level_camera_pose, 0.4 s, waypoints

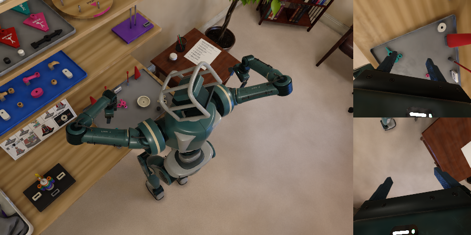R 583 1327 980, 0 100 0, -40 0 92, 110. L -207 1420 719, -13 99 -4, -21 1 98, 77. Base. Camera 1553, 13 88 46, 99 -15 0
R646832495500600500460500592110 L448855430487599496479501598077 B500500500

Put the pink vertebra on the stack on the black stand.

L463868462498600498448500585085
